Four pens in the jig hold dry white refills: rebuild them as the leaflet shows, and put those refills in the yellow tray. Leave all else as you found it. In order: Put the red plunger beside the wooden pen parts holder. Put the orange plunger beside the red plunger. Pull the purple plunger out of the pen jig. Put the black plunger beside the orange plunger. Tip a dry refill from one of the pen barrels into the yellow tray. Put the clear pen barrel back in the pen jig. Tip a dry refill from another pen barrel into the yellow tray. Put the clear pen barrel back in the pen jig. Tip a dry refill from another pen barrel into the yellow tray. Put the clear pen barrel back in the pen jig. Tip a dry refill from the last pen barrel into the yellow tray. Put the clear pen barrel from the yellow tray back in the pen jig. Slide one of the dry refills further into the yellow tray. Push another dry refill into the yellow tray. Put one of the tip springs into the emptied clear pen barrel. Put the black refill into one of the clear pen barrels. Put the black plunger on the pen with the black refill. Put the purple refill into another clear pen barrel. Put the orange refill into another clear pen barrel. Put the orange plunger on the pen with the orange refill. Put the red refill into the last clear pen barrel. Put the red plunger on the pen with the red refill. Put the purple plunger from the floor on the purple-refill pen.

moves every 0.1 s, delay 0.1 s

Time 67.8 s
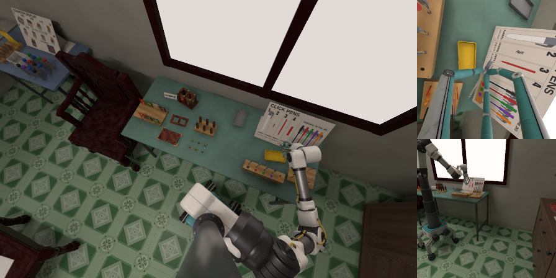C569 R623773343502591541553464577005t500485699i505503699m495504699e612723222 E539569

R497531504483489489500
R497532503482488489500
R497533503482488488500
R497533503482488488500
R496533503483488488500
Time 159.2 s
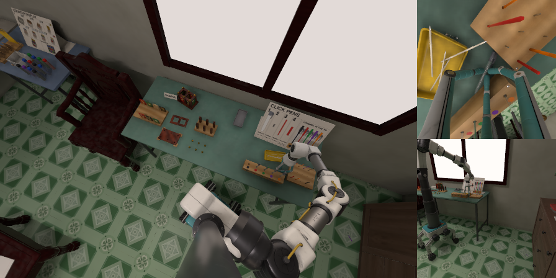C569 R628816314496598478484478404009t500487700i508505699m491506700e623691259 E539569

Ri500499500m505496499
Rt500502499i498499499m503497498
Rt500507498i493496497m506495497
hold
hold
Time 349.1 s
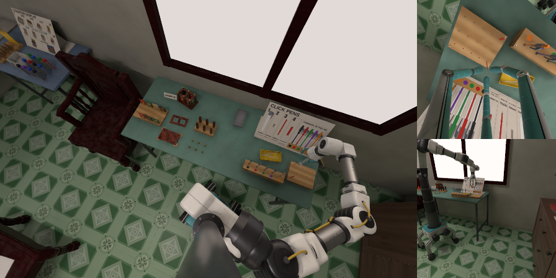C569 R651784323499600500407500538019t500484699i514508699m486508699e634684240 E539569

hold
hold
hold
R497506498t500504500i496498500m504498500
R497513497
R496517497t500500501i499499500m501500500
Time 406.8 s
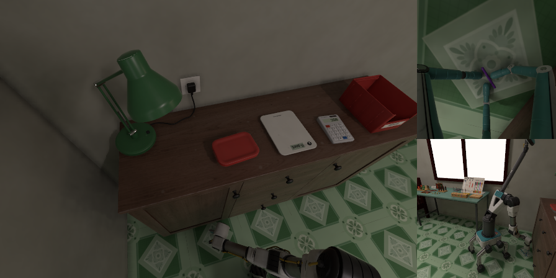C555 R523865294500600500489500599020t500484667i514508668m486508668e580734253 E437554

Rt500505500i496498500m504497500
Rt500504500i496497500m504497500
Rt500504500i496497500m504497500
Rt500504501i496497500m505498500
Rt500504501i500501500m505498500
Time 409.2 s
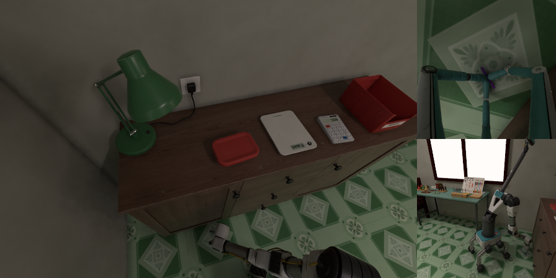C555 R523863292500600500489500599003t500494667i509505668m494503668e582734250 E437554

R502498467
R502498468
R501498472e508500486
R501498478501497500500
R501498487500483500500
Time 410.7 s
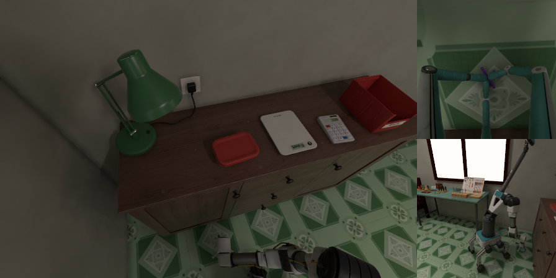C555 R524863276500600500404500528003t500494666i509505668m494502668e594734257 E437554

hold
R500501499
hold
Rt500499500i498499499m501501499
Rt500493501i502502500m495504500
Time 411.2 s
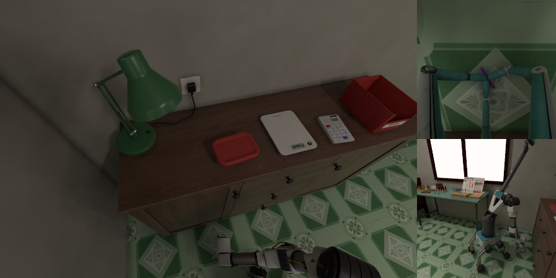C555 R524865276500600500403500526003t500494666i509505668m494502668e592734258 E437554

Rt500490501i506504500m492506500
Rt500491501i506504500m492506500
hold
hold
hold
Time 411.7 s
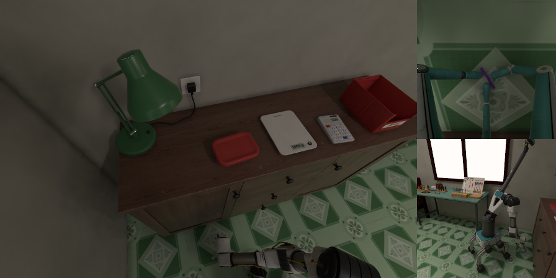C555 R524865275500600500403500526022t500483668i515509668m485509667e592734258 E437554

hold
R500497500
R500495500
R500490500
R501485500
R500480500
R500479501500503500500e512498504
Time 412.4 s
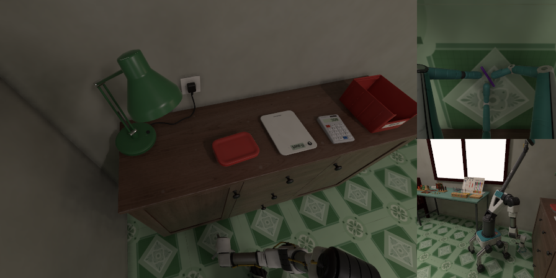C555 R524862275500600500403500526023t500482668i515509668m485509667e594734258 E437554

R500484500500519500500e506500494
R501491500500538500500
R500496499500552500500
R500499500501557500500
R501499499501559500500
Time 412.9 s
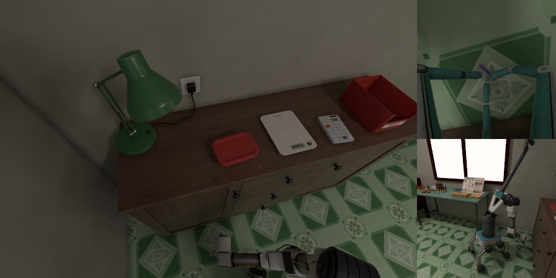C555 R524857276500600499418500557023t500482668i515509668m485509667e597734253 E437554

R500499499501559500500
R501499500501559499500
R501499500500559499500
R500499500501559500500e479498473
R500499499501559500500
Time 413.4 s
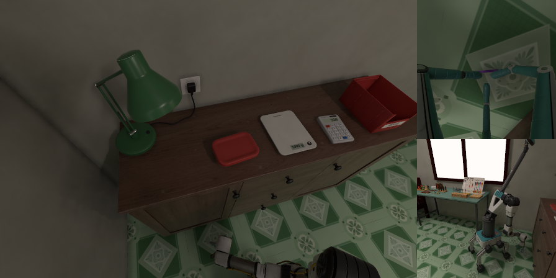C555 R524857276500600499491501600023t500482668i515509668m485509667e590735238 E437554

R500499499501558500500
R500499500501555499500
R498498503501539499500
R496498505501521500500
R497498505
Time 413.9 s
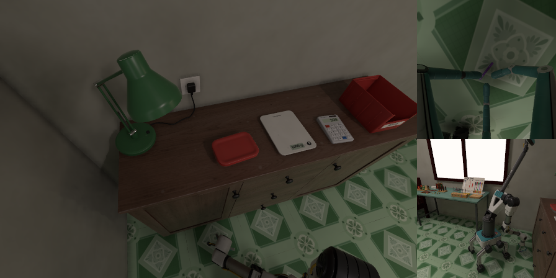C555 R524858276500600500566500575023t500482668i515509668m485509667e581733228 E437554

hold
hold
R500499501
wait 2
R499506500
R498513500500499500500
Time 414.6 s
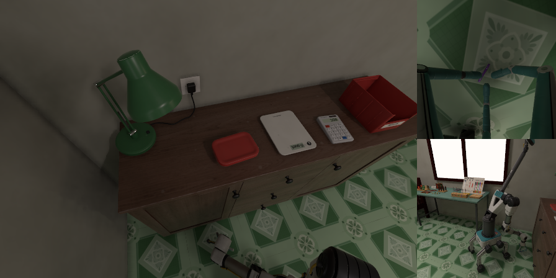C555 R523857278500600500570500571023t500482668i515509668m485509667e580733228 E437554

R498517501
R499516500
R499512500500499500500
R500509499
R500505500
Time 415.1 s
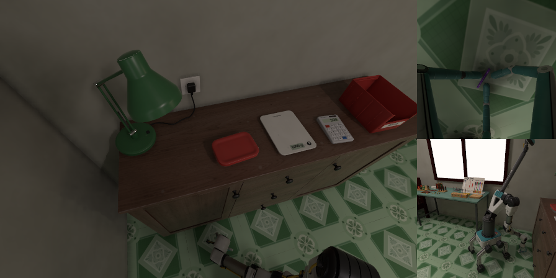C555 R522864278500600500570500572023t500482668i515509668m485509667e576733232 E437554

hold
hold
Rt500502500i498498500m502499500
Rt500505500i496497500m504498500
Ri496497500m504498500
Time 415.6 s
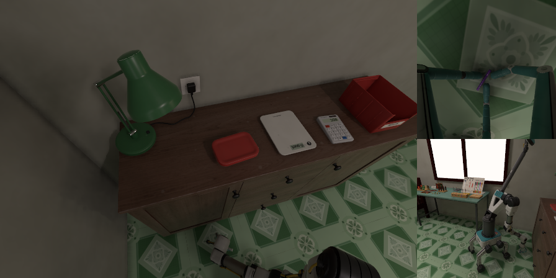C555 R522865278500600500569500572020t500484667i514508668m486508667e575733233 E437554

Rt500504501i495498500m504498500
Rt500504501i495498500m504497500
R500499500t500504500i496498500m504497500
Rt500505500i496497500m504497500
Rt500499500i496497500m505497500
Rt500499500i495497500
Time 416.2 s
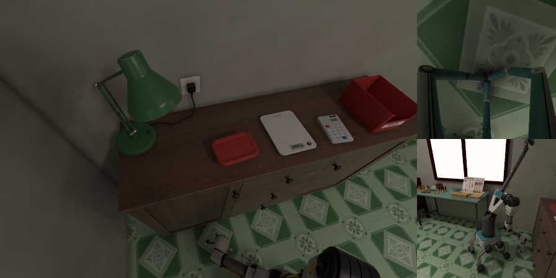C555 R522865278500600500569500572006t500491668i507505668m492505668e575733233 E437554

Rm505497499
Rt500503499i498498498m502498498
Rt500506497i496497496m504497496
hold
hold
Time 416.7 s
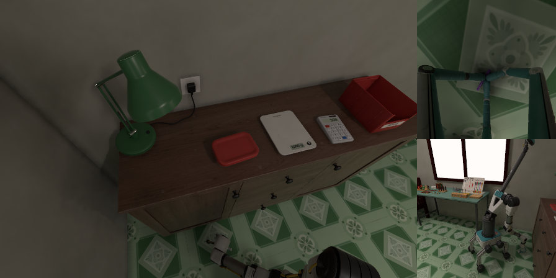C555 R522865278500600500569500572002t500491667i505504668m494504668e575733233 E437554

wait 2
R500497500
R500495500
R500492500
R500490500
R500488500
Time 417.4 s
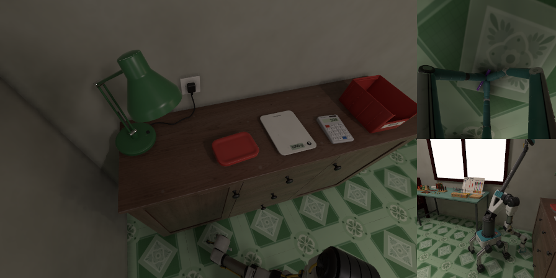C555 R522864278500600500569500572002t500491666i505504668m494504668e576733233 E437554

R500486500
R500484500
R500483500
R500484500
R500486500
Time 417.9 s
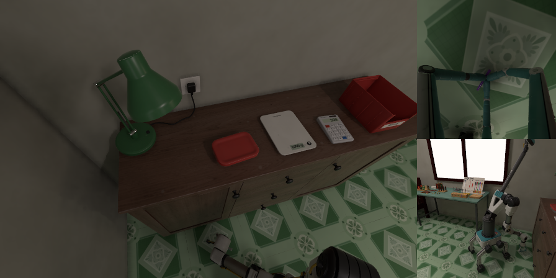C555 R522859278500600500569500572002t500491666i505504668m494504668e578733229 E437554

R500490500
hold
hold
R500499500
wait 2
R501491496e506501497
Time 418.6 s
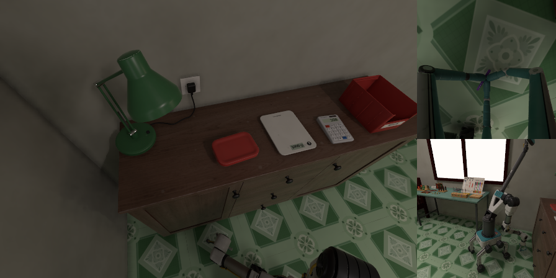C555 R522855278500600500569500572002t500492666i505504668m494504668e579733227 E437554

R503482491e516501494
R505471485e525500489
R505464482e530498489
R505460479e531497488
R506458478e528496486
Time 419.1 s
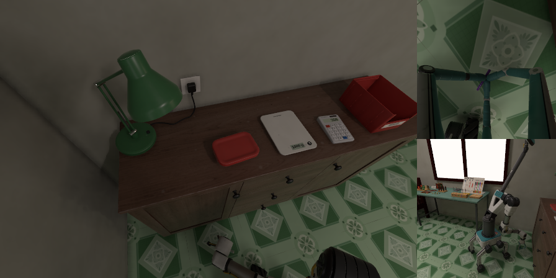C555 R524846273500600500569500572002t500492666i505504668m494504668e587733224 E437554

R506459478e529496490
R505461479e525496492
R505468483e518496494
R503476487e510497493
R502486493
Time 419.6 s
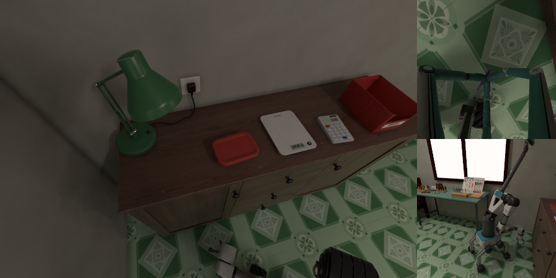C555 R526830265500600500569500572002t500492666i505504668m494504668e599731219 E437554

hold
hold
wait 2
R500498500
R499495500e498498501
R498491500e498495501
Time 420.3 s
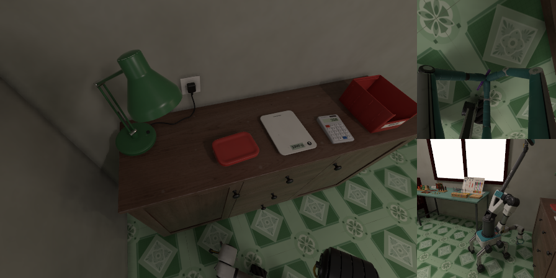C555 R526828263500600500569500572002t500492666i505504668m494504668e600730217 E437554

R498486501e498490501
R498483501e499487501
R499479501501500501500e499483501
R499475500e500480501
R499471500e500477500
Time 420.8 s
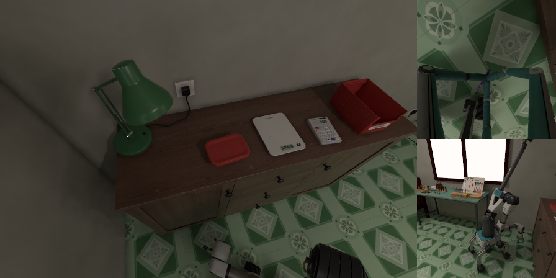C555 R517830268499600501569500572002t500492666i505504668m494504668e592735222 E437554

R499468500e499476500
R499468500e499476500
R499469500e499476501
R499471500e499476502
R500473500e499475502
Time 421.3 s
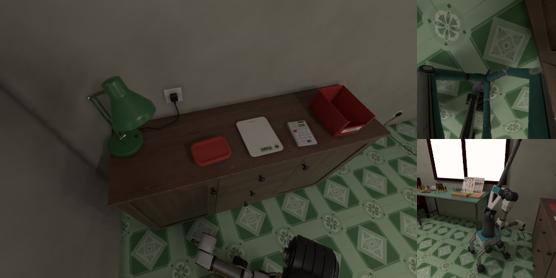C555 R499834277499600501569500572002t500492666i505504668m494504668e575742230 E437554

R500471500e499474501
R500471500e500474501
R500472499e500474501
R500473499e500474502
R500474500e500474502
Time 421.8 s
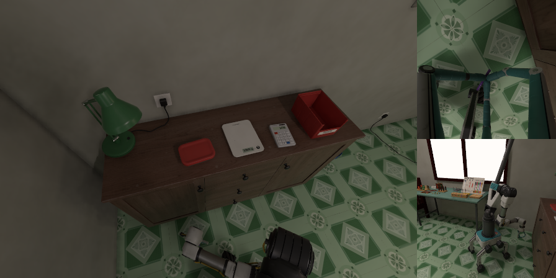C555 R481839286499600501569500572002t500492666i505504668m494504668e558747239 E437554

R500474500e500474502
R501473500e500474501
R501473499e500474501
R501473499e500474501
R500474499e500474501
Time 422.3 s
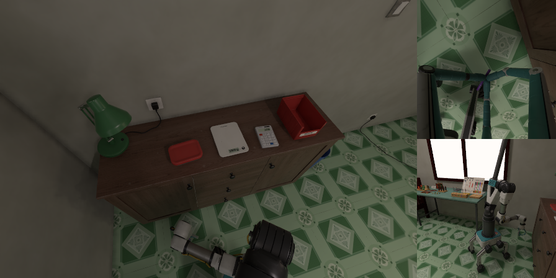C554 R466842294499600501569500572002t500492666i505504668m494504668e542750248 E437554

R500474500e500474502
R500474500e500474502
R501474499e500474502
R501474499e500474501
R501474499e500474501
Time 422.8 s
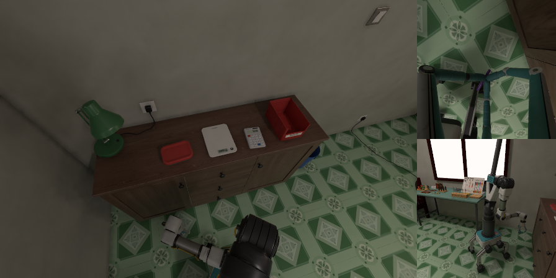C554 R452844301499600501569500572002t500492666i505504668m494504668e529752255 E437554

R501474499e500474501
R501474499e500474501
R501475499e500474502
R502475499e499473502
R502474499e499472502
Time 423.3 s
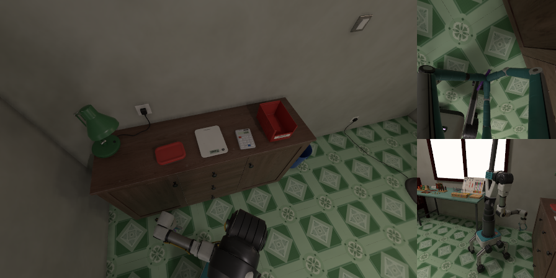C554 R441845307499600501569500572002t500492666i505504668m494504668e517752261 E437554

R501472499e499471502
R501472499e499471502
R501472499e499471502
R501472499e499471502
R502473499e499471502
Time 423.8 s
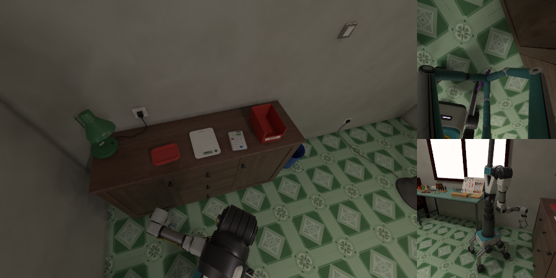C554 R431846312499600501569500572002t500492666i505504668m494504668e507752266 E437554

R501472499500500499500e499471502
R501473499e498472502
R501473499e498473502
R501474499e499473501
R501474499e500473501
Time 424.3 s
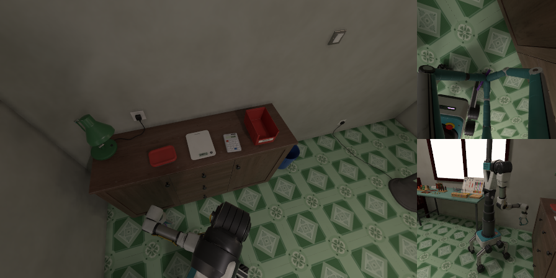C554 R424846316500600501569500572002t500492666i505504668m494504668e500752270 E437554

R501473499e500473501
R501474499e500473502
R501476499e499473502
R501480499499500500500e498473503
R501483499e498477503
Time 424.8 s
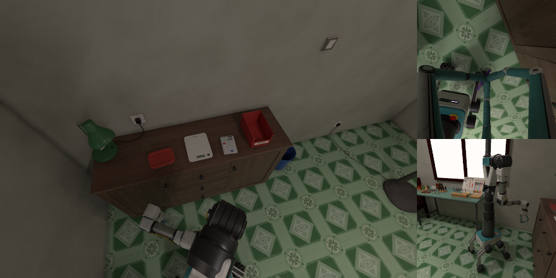C554 R420847318500600501569500572002t500492666i505504668m494504668e496751273 E437554

R501487499e499484502
R501492499e500491501
hold
hold
hold
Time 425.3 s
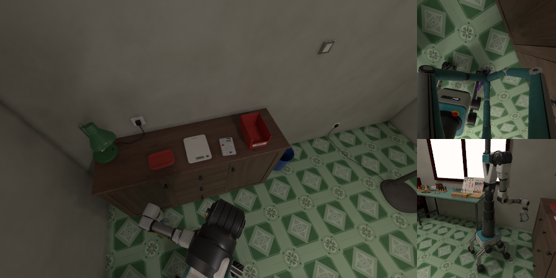C554 R419849318500600500569500572002t500492666i505504668m494504668e494750274 E437554

hold
R500495499e497496497
R500489499e493489491
R499481499e490479487
R500473499e488472486
R500467499e489468485
R500466499e490468487
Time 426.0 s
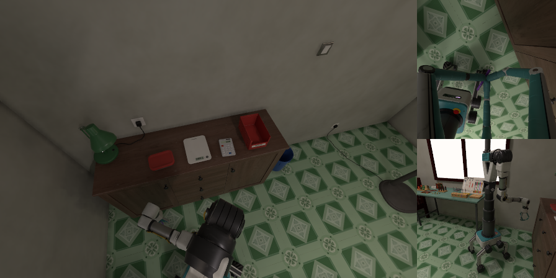C554 R418848319500600500569501572002t500492666i505504668m494504668e490749271 E437554

R500469499e492469491
R500472499501500499500e493470494
R501474500e493470495
R500472499e493470494
R500473499e493470494
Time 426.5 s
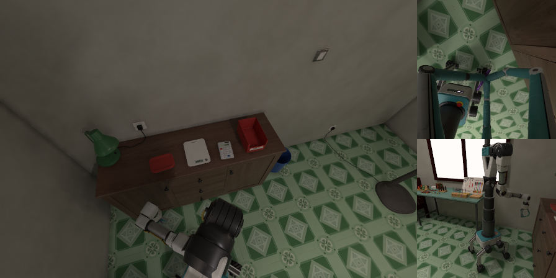C554 R417847320500600500569500572002t500492666i505504668m494504668e486747267 E437554

R500473498e493470494
R501473499e493470494
R501473499e492470493
R501476499e491470494
R501483499e490473496
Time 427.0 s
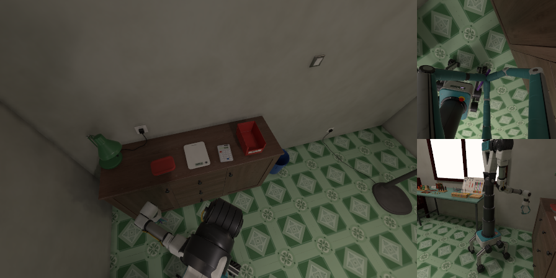C554 R416846320500600500569500572002t500492666i505504668m494504668e482746265 E437554

Re492482497
hold
hold
hold
hold
